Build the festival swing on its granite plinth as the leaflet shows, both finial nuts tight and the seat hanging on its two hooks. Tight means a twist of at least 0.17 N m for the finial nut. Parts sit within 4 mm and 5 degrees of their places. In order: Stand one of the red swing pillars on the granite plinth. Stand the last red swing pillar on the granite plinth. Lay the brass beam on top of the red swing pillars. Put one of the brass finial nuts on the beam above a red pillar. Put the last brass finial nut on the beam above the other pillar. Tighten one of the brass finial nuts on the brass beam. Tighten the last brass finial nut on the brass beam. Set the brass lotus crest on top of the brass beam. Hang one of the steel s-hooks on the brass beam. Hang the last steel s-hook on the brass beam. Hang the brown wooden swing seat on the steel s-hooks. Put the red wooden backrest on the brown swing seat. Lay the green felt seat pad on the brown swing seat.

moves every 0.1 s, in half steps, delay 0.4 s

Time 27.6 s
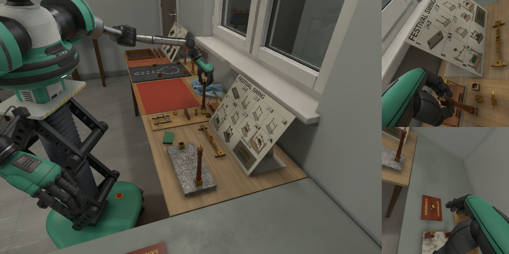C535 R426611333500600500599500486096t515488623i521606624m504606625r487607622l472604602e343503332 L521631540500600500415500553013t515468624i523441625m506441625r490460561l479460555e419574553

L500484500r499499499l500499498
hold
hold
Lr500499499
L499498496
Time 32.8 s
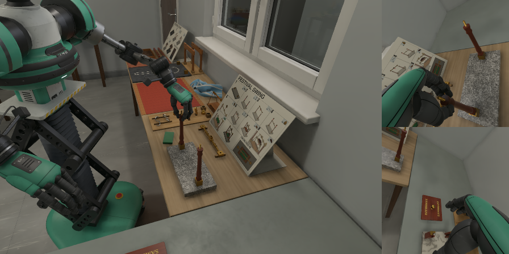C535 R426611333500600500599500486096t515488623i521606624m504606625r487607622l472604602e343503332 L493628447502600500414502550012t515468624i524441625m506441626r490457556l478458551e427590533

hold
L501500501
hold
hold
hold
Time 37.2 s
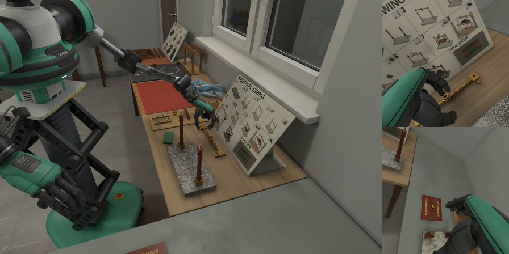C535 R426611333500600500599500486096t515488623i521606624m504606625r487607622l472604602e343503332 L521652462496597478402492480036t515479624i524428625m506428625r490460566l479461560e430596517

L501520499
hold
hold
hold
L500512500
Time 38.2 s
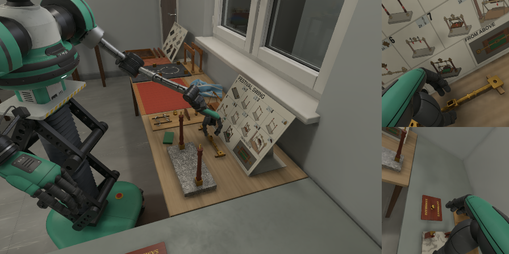C535 R426611333500600500599500486096t515488623i521606624m504606625r487607622l472604602e343503332 L528664467498598479406491468036t515479624i524428625m506428625r490460566l479461560e432596510

L500512500
hold
hold
hold
Lt500494500i500506500m500505500
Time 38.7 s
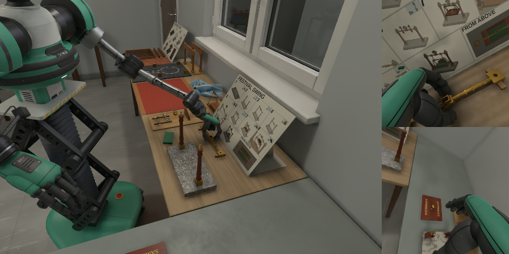C535 R426611333500600500599500486096t515488623i521606624m504606625r487607622l472604602e343503332 L528671467498598479406491468036t515479624i524428625m506428625r490460566l479461560e432597507

Lt500489500i500512500m500510500
Lt500488500i500512500m500511500
Lt500493500i500506500m500507500
Lt500496500i500501500m500505500
Lt501496499i499504499m500501500
Lt502485495i498509497m500506497r500500498l500500498
Lt503476490i498514495m499510495r500500497
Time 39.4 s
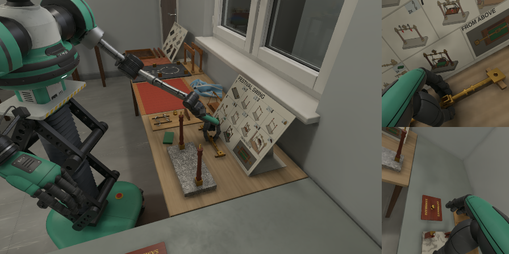C535 R426611333500600500599500486096t515488623i521606624m504606625r487607622l472604602e343503332 L528671467498598479406491468015t515469625i524439626m506438625r490460566l479461560e432597507

Lm499510495l501500497
Lt502477491i498514495m499511495r500500497
Lt502477491i497515495m500512495r500500497l501499498
Lr500500497l500500498
Lt502478491i497514495m500510495r500500497l500500498
L500490500t502480493i497512496m500509496r500500497l500500498
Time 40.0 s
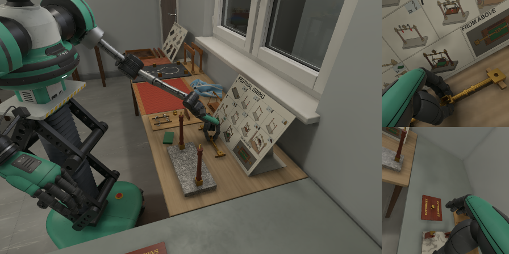C535 R426611333500600500599500486096t515488623i521606624m504606625r487607622l472604602e343503332 L528671467498598479406491468011t515465624i525440625m506440625r490460563l479461557e432597507

L500474500t501482494i498511496m500508497l500499498
L500464500t502484495i498510497m499507497r500499498l500499498
L500462500t502485495i498509497l500499498
L500472500t502487496i498508497m499506497r500499498
Lt502488496i499507497r499499499l500499499
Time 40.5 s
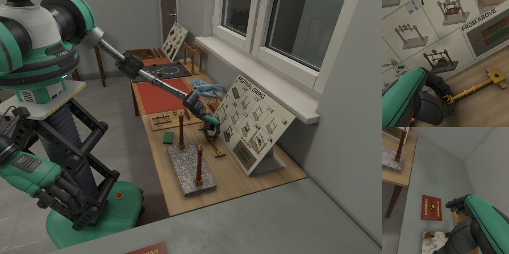C535 R426611333500600500599500486096t515488623i521606624m504606625r487607622l472604602e343503332 L528670467498598479406491468011t515466624i524441626m507440625r490460559l479460554e432597508

Lm500505498r499499499
Lr499498499
Lt502484495i498509497m500507497
L497488494501498501500t503482494i498510497m500508496
L494472484498494504500t503481493i498511496m500509496e506494503
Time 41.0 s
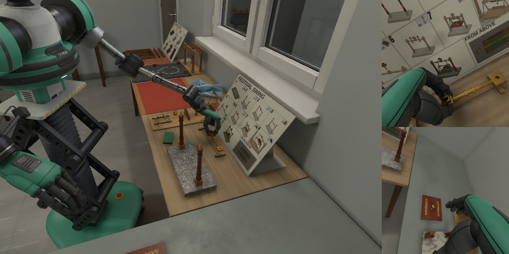C535 R426611333500600500599500486096t515488623i521606624m504606625r487607622l472604602e343503332 L528663467498598479406491468011t514467624i524441626m506440625r490459557l478458551e432597510

L491450473497490503500e507492502
L489432464498488504500t502482494i498511496e507494496
L486416453501488501500e510492491
L485408446504492499500
L483402443504496496500t503483495i498510497
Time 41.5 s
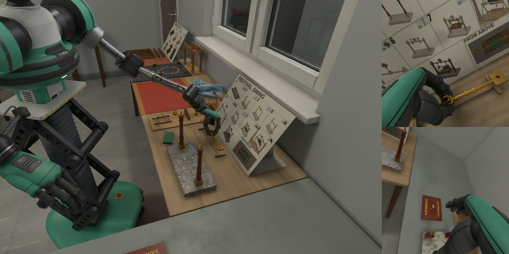C535 R426611333500600500599500486096t515488623i521606624m504606625r487607622l472604602e343503332 L527660465497597478407489465011t515466624i524441626m507440625r490457556l478458551e432596510

L477404440506498495500
L470410435509502495500t503484495i498509497m499508497
L465416429509504495500t502486495m499507497
L456424426504506496500t502488496i499508497m499506498
L448430423501506499500t502489497i499507498m499505498e513488464
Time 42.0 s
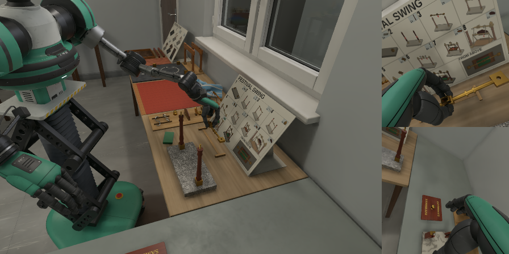C535 R426611333500600500599500486096t515488623i521606624m504606625r487607622l472604602e343503332 L523637451500598480410492458011t514466624i524441626m507440625r490457556l478458551e436594506

L445442425500504500500t502489497i499506498e510488464
L448454434499504501500
L454474447497504503500
L463494460
L477512475
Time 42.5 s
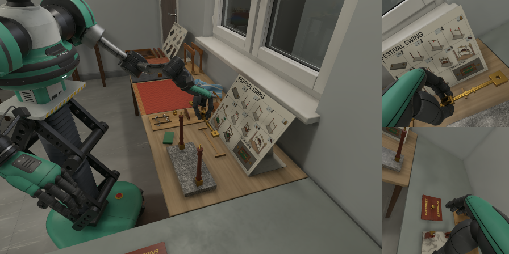C535 R426611333500600500599500486096t515488623i521606624m504606625r487607622l472604602e343503332 L512616432504599484408497461012t515467624i524441626m506440625r490457556l478458551e439591497

L491524490499502501500
L497524500
L500512503
hold
hold
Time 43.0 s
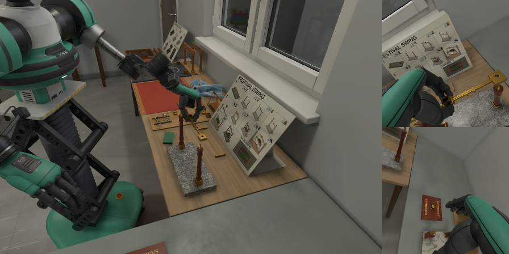C535 R426611333500600500599500486096t515488623i521606624m504606625r487607622l472604602e343503332 L502613421503598483407496463012t515467624i524441626m506440625r490457556l478458551e438592492

hold
L499500501499500499500
L499504501496502496500
L498506504494504497500
L498508504t501489497
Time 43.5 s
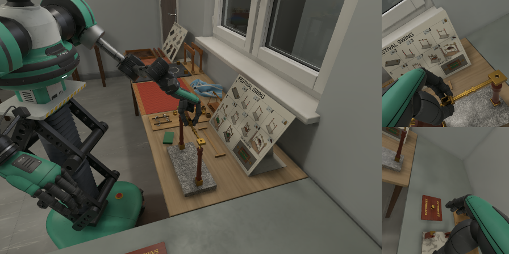C535 R426611333500600500599500486096t515488623i521606624m504606625r487607622l472604602e343503332 L502617421502598482407495463012t515467624i524441626m506440625r490457556l478458551e437593492

L499508501
L500510500
L500510500
L500510500
L500510500
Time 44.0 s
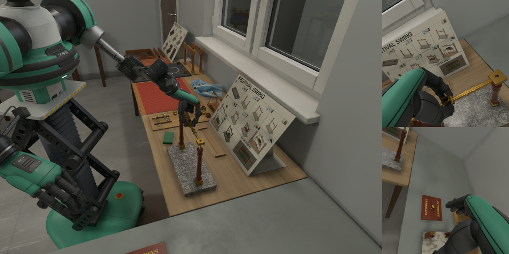C535 R426611333500600500599500486096t515488623i521606624m504606625r487607622l472604602e343503332 L502618422503598479406496465012t515467624i524441626m506440625r490457556l478458551e435595494

L500510500
L499510501
L499510501
L501510501
L501510501
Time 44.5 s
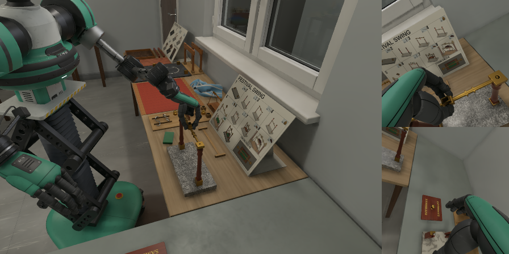C535 R426611333500600500599500486096t515488623i521606624m504606625r487607622l472604602e343503332 L502622421503598479406496465012t515467624i524441626m506440625r490457556l478458551e435595494

L500506500
hold
hold
L500498500t501488496
hold
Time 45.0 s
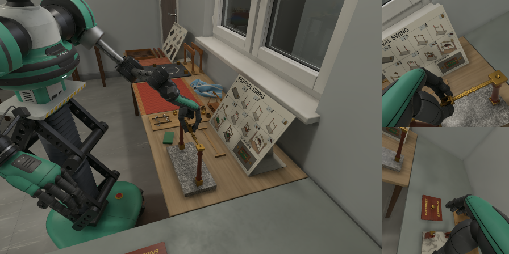C535 R426611333500600500599500486096t515488623i521606624m504606625r487607622l472604602e343503332 L502624422503598479406496465012t515467624i524441626m506440625r490457556l478458551e434596495

hold
L500500500
hold
Lt500494498i500504499m500503499
Lt500499500i500501500m500501500
Lt500501500i500499500m500499500
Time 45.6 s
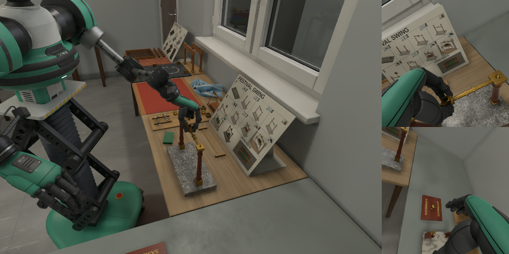C535 R426611333500600500599500486096t515488623i521606624m504606625r487607622l472604602e343503332 L502624422503598479406496465011t514467624i524441626m506440625r490457556l478458551e434596495

Lt500501500i499498500m500498500
Lt500502500i500497500m500497500
Lt500502500i500497500m500497500
Lt500507500i500491500m500492500r500501502l500501501
L500500500t501509500i500489500m500491500r500502506l501502505
Lt501507500i500492499r500501504l500501503
Ll501501506
Lr501502504
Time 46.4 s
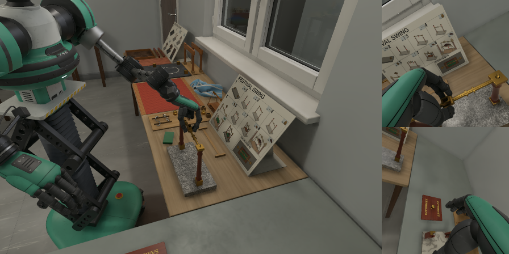C535 R426611333500600500599500486096t515488623i521606624m504606625r487607622l472604602e343503332 L502624422503598479406496465021t514472624i524436626m506435625r490457556l478458551e434596495

Ll501501504
L500490500
L499472501r500500502
L497460500
L499458499
